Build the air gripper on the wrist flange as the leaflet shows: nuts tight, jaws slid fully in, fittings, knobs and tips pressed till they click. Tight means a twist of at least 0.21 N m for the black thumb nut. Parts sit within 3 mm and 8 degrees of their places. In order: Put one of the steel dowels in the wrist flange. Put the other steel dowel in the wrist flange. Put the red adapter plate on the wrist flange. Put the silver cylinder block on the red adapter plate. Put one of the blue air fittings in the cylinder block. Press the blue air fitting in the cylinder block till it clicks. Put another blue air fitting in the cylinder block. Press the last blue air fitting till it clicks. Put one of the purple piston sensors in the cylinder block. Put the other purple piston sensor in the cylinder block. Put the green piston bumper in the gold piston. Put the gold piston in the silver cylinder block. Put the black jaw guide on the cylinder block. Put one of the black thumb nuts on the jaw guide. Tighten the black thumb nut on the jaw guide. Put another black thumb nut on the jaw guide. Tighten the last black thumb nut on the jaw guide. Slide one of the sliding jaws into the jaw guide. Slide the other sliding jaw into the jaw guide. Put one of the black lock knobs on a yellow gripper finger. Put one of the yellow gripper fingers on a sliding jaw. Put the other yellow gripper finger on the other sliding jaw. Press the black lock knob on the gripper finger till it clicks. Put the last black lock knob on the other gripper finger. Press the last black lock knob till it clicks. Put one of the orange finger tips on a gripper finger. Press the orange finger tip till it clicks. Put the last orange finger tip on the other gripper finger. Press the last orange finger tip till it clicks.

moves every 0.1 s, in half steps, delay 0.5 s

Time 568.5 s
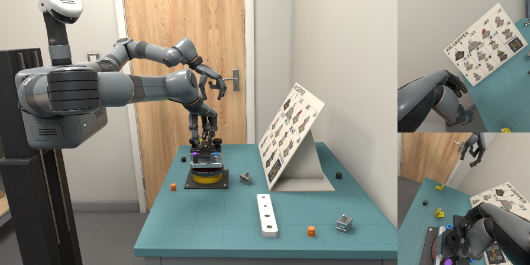C516 R495579509499600500557501582040t512517623i526573624m506574625r487540567e436520411 L509558584500600500401500510041t517482624i526424625m506424625r487460566e413508645

R458500487t502512499
R444502454t499502500 L501500496
R465500452t498498500
R498500467t497496500
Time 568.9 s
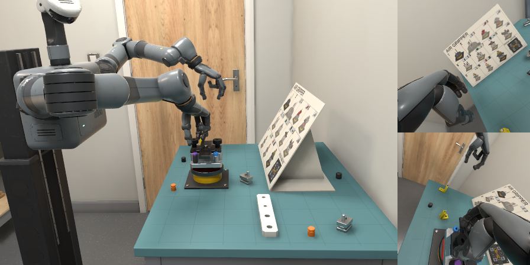C516 R490579512499600501557500582046t517512624i526574625m506574625r487540567e436520412 L508558584500600500401500510041t517482624i526424625m506424625r487460566e413508645

R521500486
R533502490m500496499 L504502503
R536502483m500494499
R531502476m500493499 L502498492
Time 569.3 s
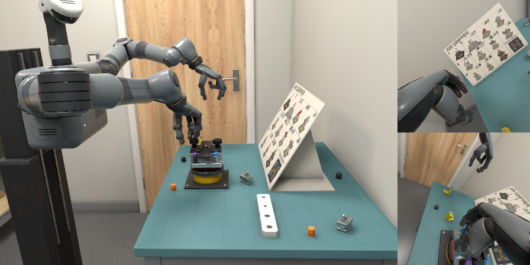C516 R481579508499600501557500582034t519523623i526574625m506574625r487540567e428519406 L509558584500600500400500510041t517482624i526424625m506424625r487460566e413508645

R526500475m500491498
R521500476m500491498
R517500475i499494499m500492498
R516500473i499491499m500496499
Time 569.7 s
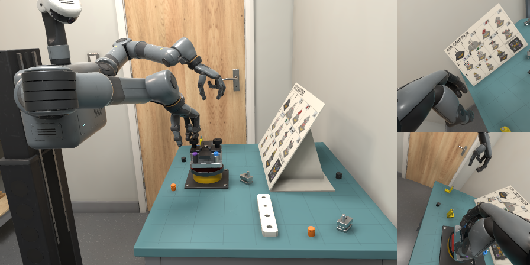C516 R484579507499600501556500583040t517520623i526574625m506579625r487540567e428519406 L509558585500600500400500510041t517482624i526424625m506424625r487460566e413508645

R519502475i499488499m500502501
R525502489i499486499m500504501e511498506
R527500528i499488499m500504501e540504524
R528498565i500498500e560506538
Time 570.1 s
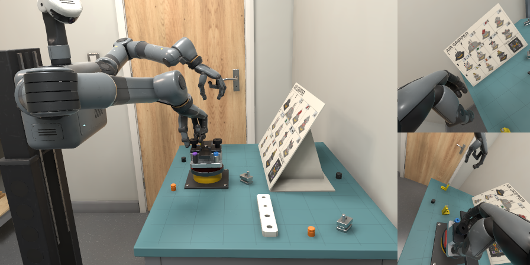C516 R489579502499600501557500582040t517520623i527582625m506572624r487540567e428519406 L509558585500600500400500510041t517482624i526424625m506424625r487460566e413508645

R510500561i500504500e547510532 L501504506
R489500535e516504511
R473498513
R466498507t504503500
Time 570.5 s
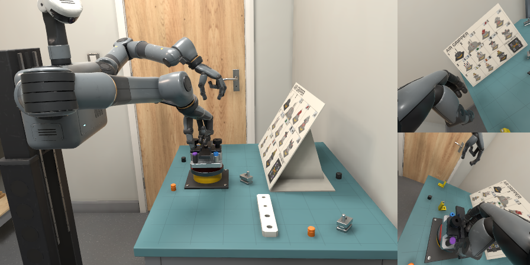C516 R494579499499600501558500582035t517520623i526571624m506572624r487540567e430519407 L509558584500600500401500510041t517482624i526424625m506424625r487460566e414508645

R470498516t507503501i500501501
R478498530t508505500
R479500533t508508500
R475500522t506512500
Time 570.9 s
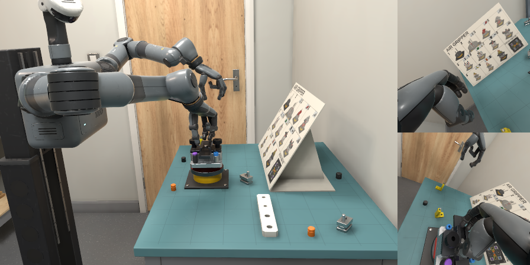C516 R496579509499600500557500582039t512517623i526573624m506574624r487540567e436520411 L509559584500600500401500510041t517482624i526424625m506424625r487460566e413508645

R458500487t502511499
R444500454t498502500 L499498496
R465500452t497498500
R497500467t497496500
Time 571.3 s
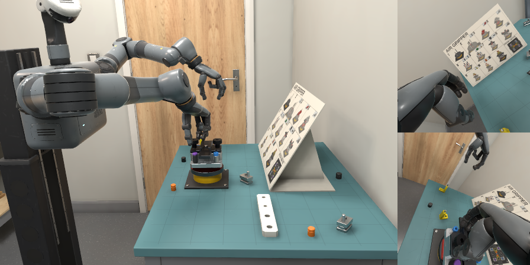C516 R490579512499600501557500582046t517512624i526574625m506574624r487540567e437520412 L509558584500600500401500510041t517482624i526424625m506424625r487460566e413508645

R522502484
R533502490m500496499 L505504503
R536502483m500495499
R529502477m500493499
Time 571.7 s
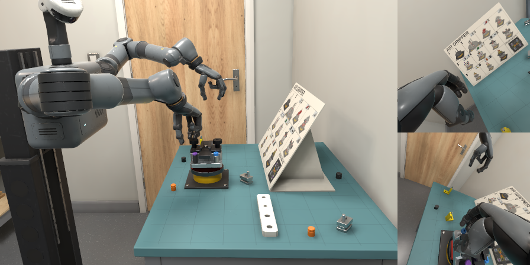C516 R481579508499600501557500582035t519523624i526574625m506574624r487540567e428519406 L509558584500600500400500510041t517482624i526424625m506424625r487460566e413508645

R516500481m500491498 L499498494
Rm500490498
R501500496i500496499m500490498
Ri500494499m500490498
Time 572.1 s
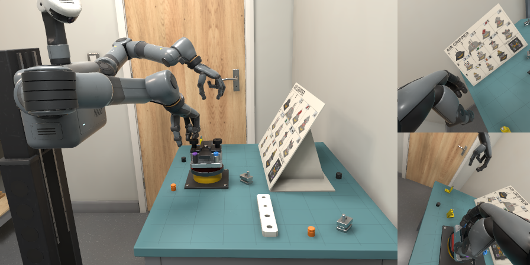C516 R484579507499600501556500583041t517519623i526574625m506579625r487540567e428519406 L509558585500600500400500510041t517482624i526424625m506424625r487460566e413508645

R499500494m500490498
R507500487i499494499m500490497
R514500480
R516500473i499492499
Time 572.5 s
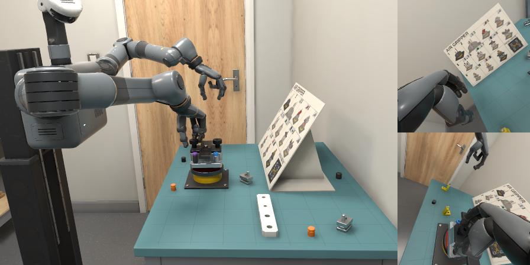C516 R487579504499600501557500582042t517519623i526578625m506578625r487540567e428519406 L509558585500600500400500510041t517482624i526424625m506424625r487460566e414508645

R515500468i499490499
R518502473i499487498m500503501e493492496
R523502488i499485498m500506502e511494508
R527498528i499487498m500506502
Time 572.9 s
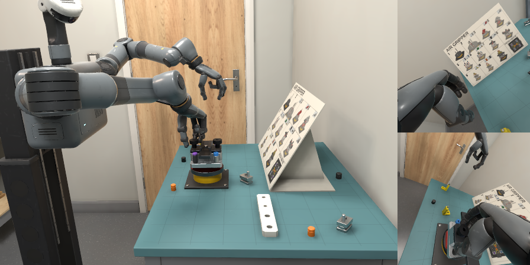C516 R489579504499600501557500582040t517519623i526579625m506573624r487540567e428519406 L509558585500600500400500510041t517482624i526424625m506424625r487460566e414508645

R526498562i500499500m500504501
R510500561i500506501 L501502504
R491500537 L499502504
R475498513i500505501
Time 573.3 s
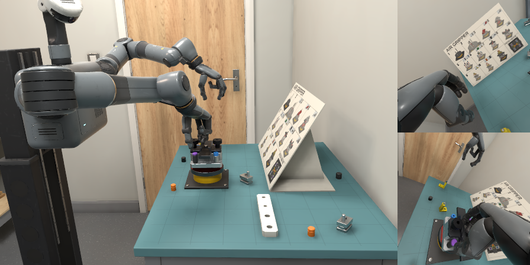C516 R493579499499600501558500582035t517519623i526574624m506569623r487540567e428518406 L509558584500600500400500510041t517482624i526424625m506424625r487460566e414508645

R466498507t503503500
R468498516t506504500
R478498530t507506500
R481500533t507509500
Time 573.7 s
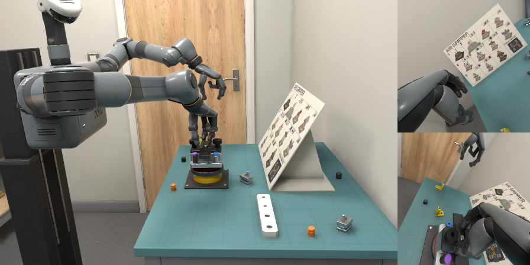C516 R496579509499600500557501582038t515517623i526571624m506574625r487540567e436520412 L509558584500600500401500510041t517482624i526424625m506424625r487460566e413508645

R475500522t505512500
R458500487t502511499
R444500454t499502500 L501498496
R465500452t497498500
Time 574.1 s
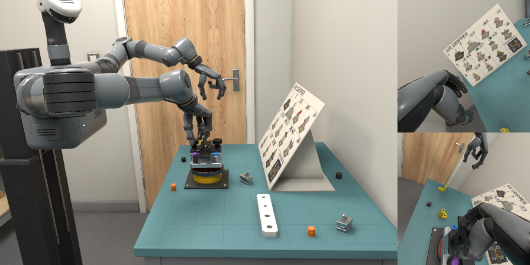C516 R491579510499600501557500582045t514513624i526574625m506574625r487540567e436520411 L508558584500600500401500510041t517482624i526424625m506424625r487460566e413508645

R498500467t497496500
R522502484
R533502490m500496499e505490505
R536502483m500494499e505490505
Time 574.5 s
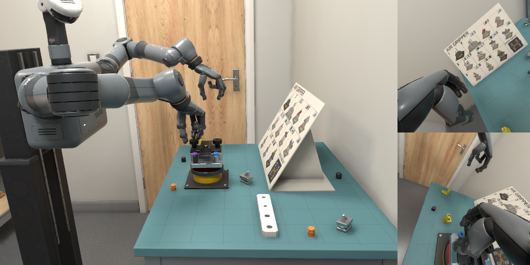C516 R484579512499600501557500582034t520523623i526574625m506574625r487540567e431520408 L509559585500600500400500510041t517482624i526424625m506424625r487460566e413508645

R529502475m500492499e500498500
R524500474 L499498494
R521500478m500491498
R517500477i499494499m500492498 L498500502
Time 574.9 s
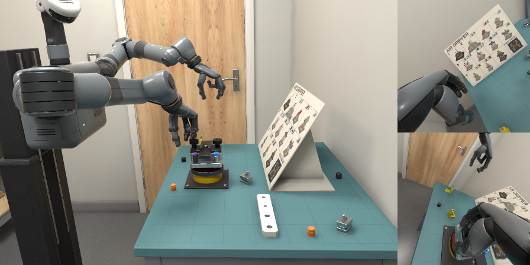C516 R482579507499600501556499583040t517520623i526574625m506579625r487540567e428518406 L508558585500600500400500510041t517482624i526424625m506424625r487460566e413508645

R516502473i499491499
R522502474i499488499m500502500
R525502487i499486499m500504501 L499498496
R527500526i499488499
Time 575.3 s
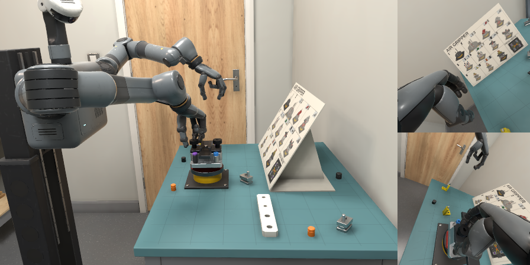C516 R488579503499600501557499582042t517520623i527581625m506575625r487540567e428518406 L509558584500600500400500510041t517482624i526424625m506424625r487460566e414508645

R526498562i500499500
R510498561i500504500 L501502504
R491500537i500505501 L501502504
R475500513
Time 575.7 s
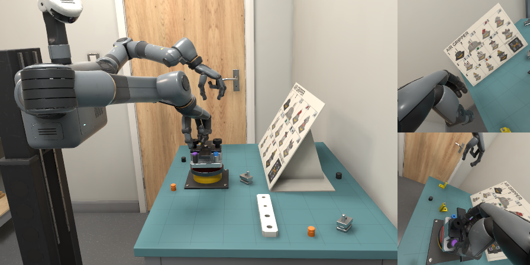C516 R493579499499600501557500582037t517519623i526575625m506571624r487540567e428518406 L509558584500600500401500510041t517482624i526424625m506424625r487460566e413508645

R466500507t503504500
R470498516t506504500e498494500
R478498530t507506500
R479498533t507508500
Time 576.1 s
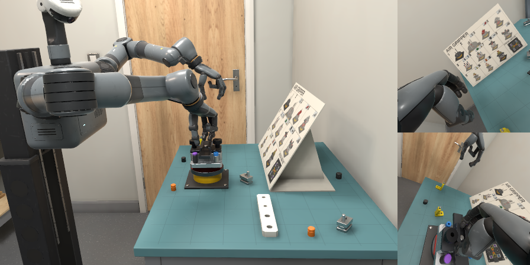C516 R496579509499600500557501582039t515517623i526572624m506573624r487540567e436520411 L509558585500600500401500510041t517482624i526424625m506424625r487460566e413508645

R475500522t506513500
R458500487t503512499
R444502456t499502500 L501498496
R465500452t497497500
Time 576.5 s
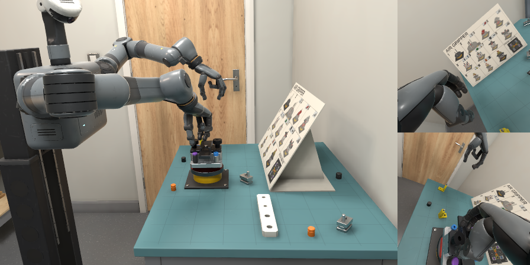C516 R491579510499600500557500582045t513512624i526574625m506574624r487540567e436520411 L509558584500600500401500510041t517482624i526424625m506424625r487460566e413508645

R498500467
R522500484
R533500490
R536502483m500495499
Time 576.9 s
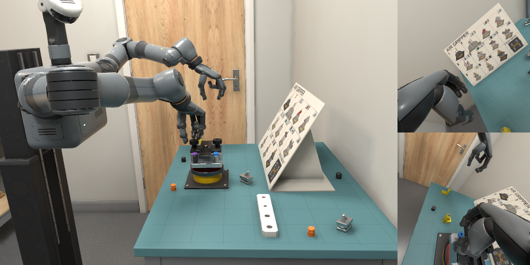C516 R484579512499600501557500582034t520524623i526574625m506574624r487540567e431519408 L509558585500600500400500510041t517482624i526424625m506424625r487460566e413508645

R529502475m500493499 L502500492
R516500481m500492498
Rm500490498
Ri500496499m500490498 L498500502
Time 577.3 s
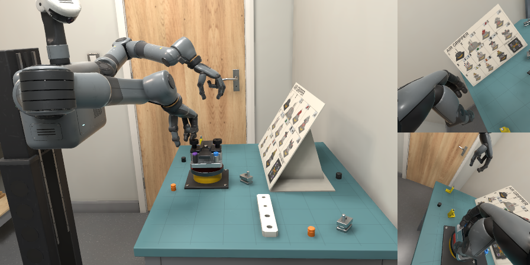C516 R482579507499600501556500583040t517520623i526574625m506579625r487540567e428518406 L508558585500600500400500510041t517482624i526424625m506424625r487460566e413508645

Ri500495499m500489498
R502500492m500489497
R509500485i500495499m500489497 L499498496
R516500479m500489497
